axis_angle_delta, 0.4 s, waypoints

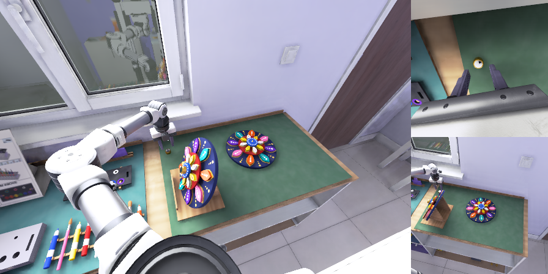R 838 -11 821, 1 -1 -100, 12 -99 1, 45. Base. Camera 247 -25 1438, 67 -22 -71, -31 -95 0

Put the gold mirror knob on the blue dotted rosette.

position: 0.3 0.3 0.0; rotation: 0.42 -0.14 0.89 1.1; gripper: 4.4
base: 0.0 0.1 0.0
